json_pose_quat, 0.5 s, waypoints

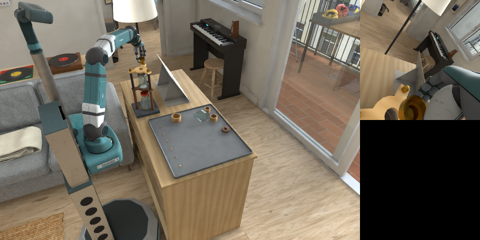R 502 433 412, 0 -1 -100, 73 69 0, 44, tips 15 12 124, 21 71 125, 4 71 125. Base. Camera -37 -1041 1094, 38 69 -62, 86 -51 -4
{"arm": {"position": [0.502, 0.433, 0.412], "rotation": [0.001, 0.396, 0.918, -0.003], "gripper": 0.044, "thumb": [0.015, 0.012, 0.124], "index": [0.021, 0.071, 0.125], "middle": [0.004, 0.071, 0.125]}, "base": [0.000, 0.000, 0.000]}

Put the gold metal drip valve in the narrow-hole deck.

{"arm": {"position": [0.495, 0.444, 0.371], "rotation": [-0.002, 0.390, 0.921, 0.001], "gripper": 0.029, "thumb": [0.016, 0.032, 0.121], "index": [0.021, 0.059, 0.122], "middle": [0.004, 0.064, 0.123]}}
